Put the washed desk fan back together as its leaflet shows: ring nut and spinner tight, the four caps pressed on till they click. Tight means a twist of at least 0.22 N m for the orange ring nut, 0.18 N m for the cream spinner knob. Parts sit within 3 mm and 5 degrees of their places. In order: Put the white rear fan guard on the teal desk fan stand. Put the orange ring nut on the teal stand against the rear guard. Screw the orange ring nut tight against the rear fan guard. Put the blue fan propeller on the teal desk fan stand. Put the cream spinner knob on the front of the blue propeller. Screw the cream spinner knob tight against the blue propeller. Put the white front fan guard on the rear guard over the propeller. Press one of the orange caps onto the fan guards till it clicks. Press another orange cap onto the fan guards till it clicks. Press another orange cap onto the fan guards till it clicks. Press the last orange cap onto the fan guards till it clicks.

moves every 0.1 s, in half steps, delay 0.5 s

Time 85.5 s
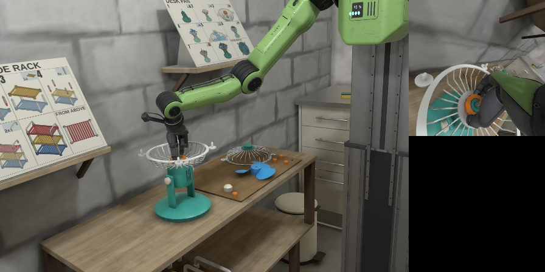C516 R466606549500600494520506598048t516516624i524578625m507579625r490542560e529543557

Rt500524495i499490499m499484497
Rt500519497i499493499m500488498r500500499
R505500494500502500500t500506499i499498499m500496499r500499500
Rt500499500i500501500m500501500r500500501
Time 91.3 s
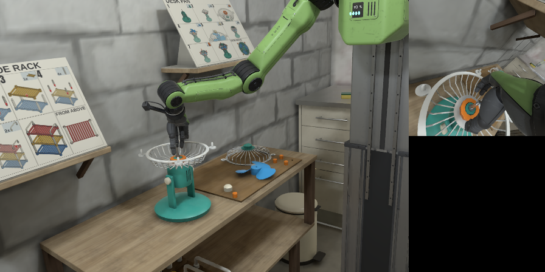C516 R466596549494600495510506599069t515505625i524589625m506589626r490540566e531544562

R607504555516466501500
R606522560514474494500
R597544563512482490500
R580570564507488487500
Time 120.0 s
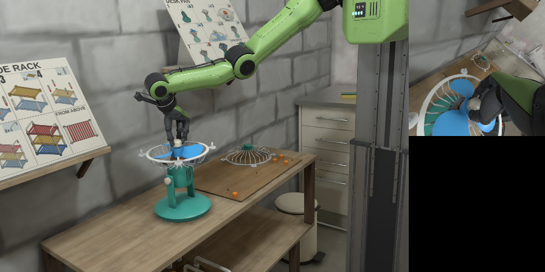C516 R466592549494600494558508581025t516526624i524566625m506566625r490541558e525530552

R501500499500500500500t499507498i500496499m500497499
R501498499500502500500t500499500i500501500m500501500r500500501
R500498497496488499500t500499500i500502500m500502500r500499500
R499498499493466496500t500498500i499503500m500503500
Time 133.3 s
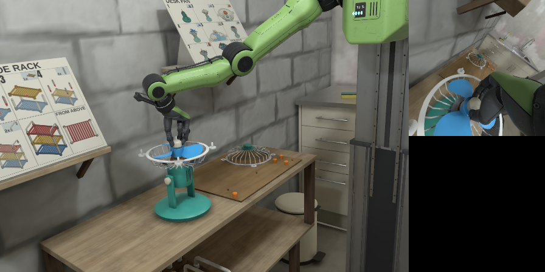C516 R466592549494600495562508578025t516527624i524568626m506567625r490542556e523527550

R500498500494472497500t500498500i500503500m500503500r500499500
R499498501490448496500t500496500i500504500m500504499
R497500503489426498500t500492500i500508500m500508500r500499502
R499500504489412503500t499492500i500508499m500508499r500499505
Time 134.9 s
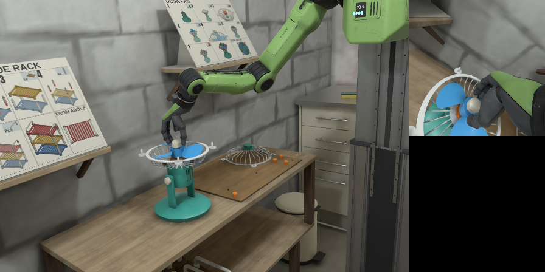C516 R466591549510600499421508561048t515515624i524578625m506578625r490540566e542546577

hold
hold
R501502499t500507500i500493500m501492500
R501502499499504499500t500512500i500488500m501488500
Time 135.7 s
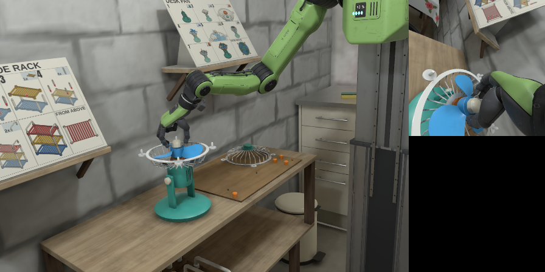C516 R466592549505595532400507495048t515515624i524578625m506578625r490540566e546548581

R502500510467596513500t503513496i498497498m500494497r500500497
R503500508469598515500t503512497
R505498507475598512500t502512497i499495499r500500497
R503500506480598506500t501509498i500496500r500500497
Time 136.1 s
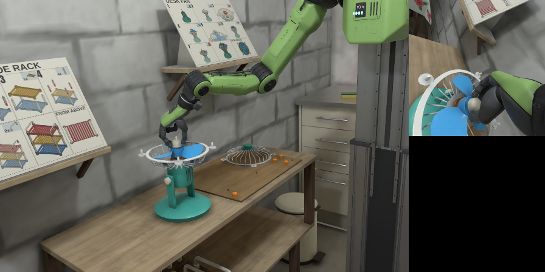C516 R466592549508596528400507504028t515525625i524568625m506569626r490540566e545547580

R500500503489598498500m500495499
R500500500497596489500t500510498i500497499r500500497
R501500499501592484500t500513497i499496499m500495499
R500498497505586486500t501515496m499494498r500501497
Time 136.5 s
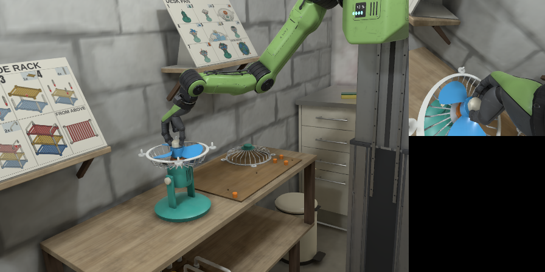C516 R466592549508600495427509567027t515526624i523568625m506568625r490540563e543546577

R500498497510584493500t501517495i499494498m499492497
R503498497513586504500t501516495r500501498
R504498496513570507500t501518495i499491498m500489497r500501499
R504498498507538504500t501512497i499493499m500492498
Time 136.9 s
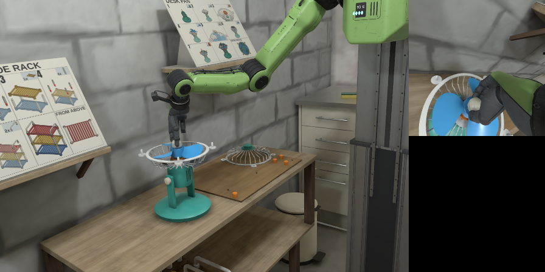C516 R466592549499599484480516597027t516525624i524567625m506568625r490540561e535542566

Rr499501499
Rt501514496i499492498m500491497r499501499
hold
R501498499500500500500t500508498i499496499m500495499
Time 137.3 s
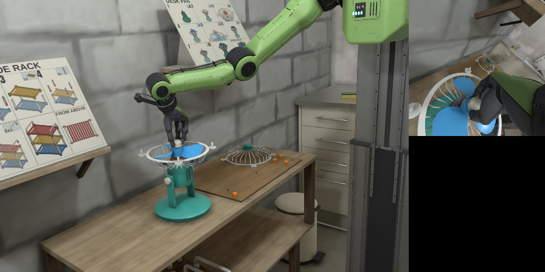C516 R466592549496600491550510586026t515527624i524568625m506568625r490541557e524530552

R501498499500502500500t500501500i499500500m499500500r501499501
R500498500499494499500t500499500i500502500m500502500
R500498500494474497500t500498500i500503500m500503500
R499498501491450497500t500497500i500504500m500504500
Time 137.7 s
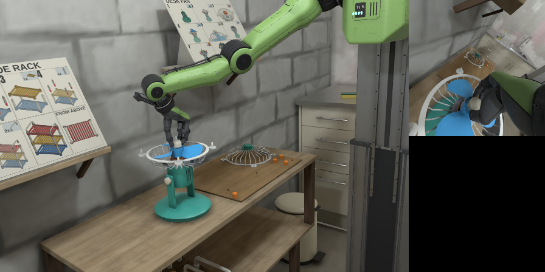C516 R466592549494600495564508577026t515526624i524568625m506567625r489543556e522525549

R499498504489428498500t500493500i500507500m500507500r500500502
R499500504489414500500t500492500i500508500m500508500r500499505
R500502503492408509500i500505500r500499505
R501502499495406514500r500499506
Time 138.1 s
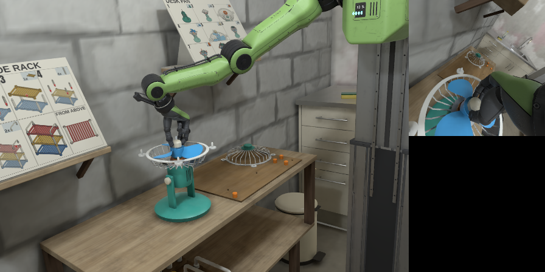C516 R466592549495600494561508579029t515525624i524569625m506569625r490542556e522525549

R503500497501404514500r500499505
R500498494507402510500
R498498493514402499500t500499501
R495500490524402489500
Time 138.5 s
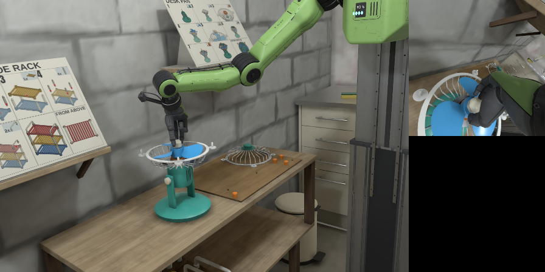C516 R466592549501599485511515598044t515518624i524577625m506577625r490541560e530536559

R495502490531402485500
R497502489533402485500
R501502490536402490500
R505502491534410496500
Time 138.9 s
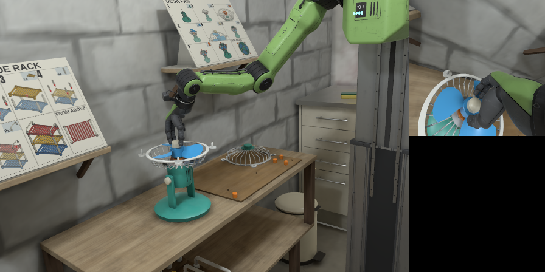C516 R466592549502599487451512586047t515516624i524578625m506579626r490540565e541546574

R504500496521446498500
hold
R500502497500498500500
hold
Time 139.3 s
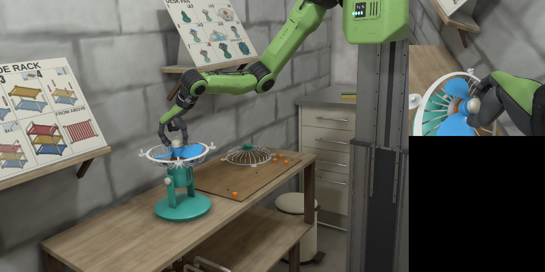C516 R466592549512598517404507526048t515515625i524578625m506579626r490540566e544547579

hold
hold
hold
hold
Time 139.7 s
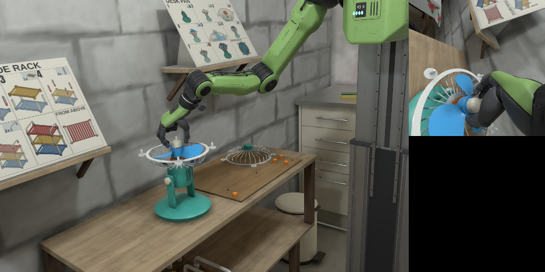C516 R466592549505594533400507493048t515515625i524578625m506579626r490540566e546548581

R500498500
hold
hold
Rt500501500i500499500m500499500
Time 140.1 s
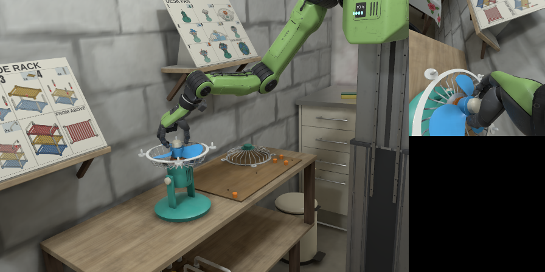C516 R466592548504594532400507493048t515515625i524578625m506579626r490540566e546548581

R500502500t500510500i500491500m500490500
R499502501500502500500t500513500i500488500m500488500
R499502501493518499500t500512500i500488500m500487500
R499498504486538501500t500502499i500499500m500498499
R497498506475564504500t501508497i499499499m500499498r500500499
R497498509469586507500t502515495i499495498m500495497r500500497
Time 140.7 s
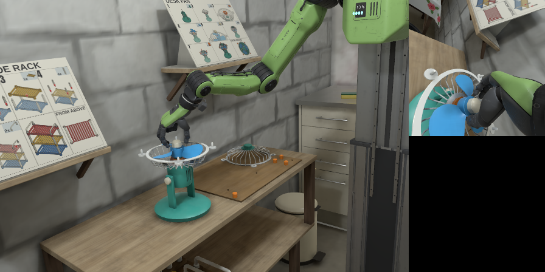C516 R466592549504594532400507494048t515515625i524578625m506579626r490540566e546548581

R500498508467596513500t503519495i499492498m500492497
R503498508468598517500t502511498i500495499m500495499r500500497
R503498508474600514500t502512497i499494498m500494498r500500497
R503500506479600508500i499494499m500494499
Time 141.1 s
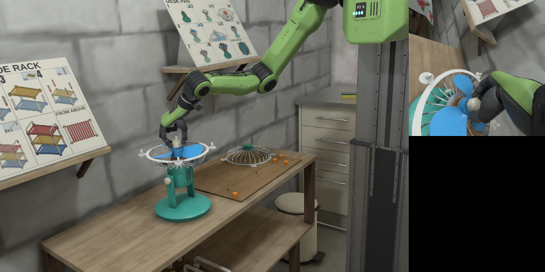C516 R466592549508596527400507507028t514524625i524568626m506568626r490540566e545547580

R502500504489598498500r500500497
R500498503497596489500i499495499r500501497
R500500500501592484500m500496499
R499500499505586486500t501515496m500496499r500501498
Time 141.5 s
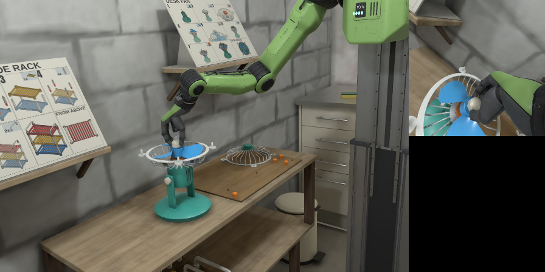C516 R466592549508600496425508565026t515527624i524568625m506568624r490540563e543546578

R501498499508586494500t501517496i499495499m500495499r500501498
R503498497514592505500t502518495i499494498m500494498
R503498497513570507500t502519495i499493498m500493498r499501499
R503498500507534504500t502519494i499491497m500490497r499502499
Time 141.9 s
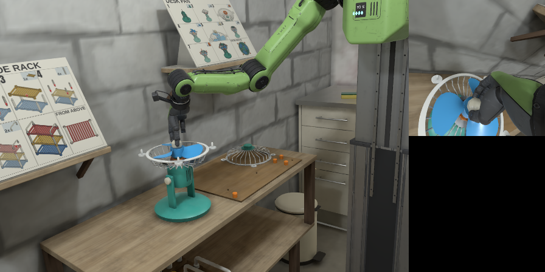C516 R466592550500599484487515598026t516525624i523566625m506566624r490540559e536542567

Rt502516496i499492498m500491498
Rt501513497i499493499m499493498
Rt501512497i499494499
R500500500500500500500t501506498i500497499m500497499
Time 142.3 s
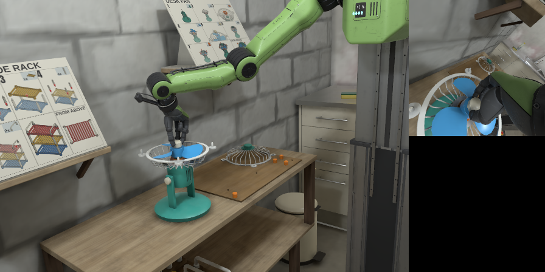C516 R466592549496600491550509586025t515526624i523567625m506567625r490542556e525530553

R500498500500502500500t500501500i500501500m501500500
R500498500499490499500t500499500i500502500m501502500
R499498501493470496500t500498500i500503500m500503500
R499498501490446496500t500497500i500504500m500504500
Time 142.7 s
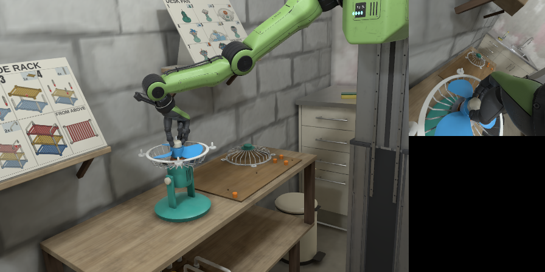C516 R466592549493600495562508578025t515526624i524567625m506567625r489544555e523526550

R500500503489426498500t500491500i500509500m500509500r500498503
R500502503490412502500r500499505
R501500501493408510500r500499505
R501500499498406514500i500502500r500499505
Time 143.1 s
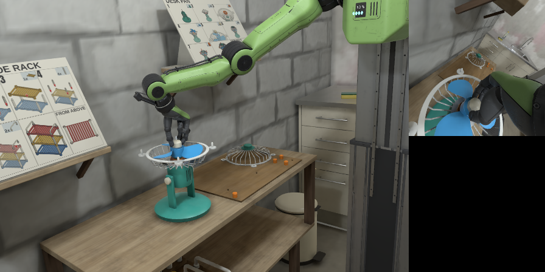C516 R466592549494600495560508579028t515525624i524568625m507568625r489544555e523527550

R500500497502404513500r501499505
R498500493507402507500r501499504
R497500492517402497500r500499503
R497500492525402488500r500499502
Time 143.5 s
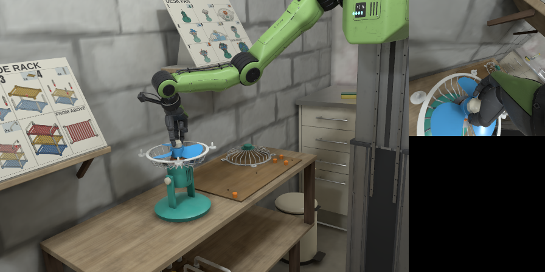C516 R466592550500599486515514598044t515518624i524576625m507577625r489542558e530537560

R497502489531402485500
R500502489535402486500
R504502490536402490500
R505502491531418496500
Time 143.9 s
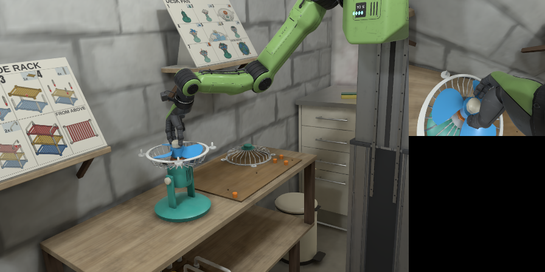C516 R466592550503599488447511584048t515515624i524578625m507578625r490541564e541546575

R504502496517454499500
R500500497506486500500
hold
R500500497500500500500
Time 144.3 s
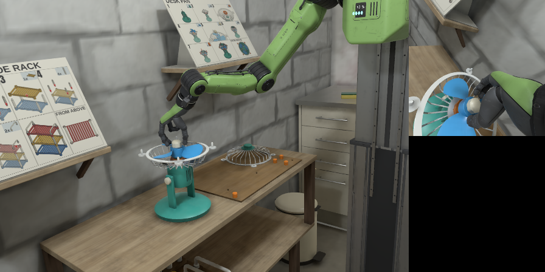C516 R466592549512598516405507529048t515515624i524578625m507578625r490540566e544547579

hold
hold
R501502501t500507500i500493500m500493500
R500502500499504499500t500512500i500488500m500488500
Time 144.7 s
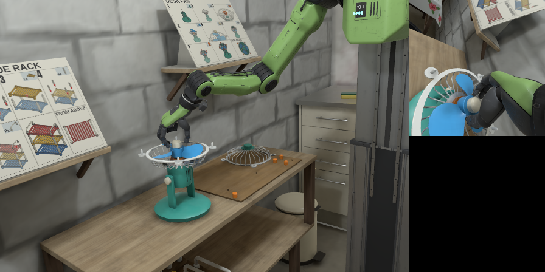C516 R466592549504594533401507492048t515515624i524578625m507578625r490540566e546548582

R499502501493518499500t500512500i500488500m500488500
R497500503486538501500t500511500m500490500
R499498507475564504500t500499500i500499500m500499500
R500498508468588508500t501506498i499497499m499497498r500500499
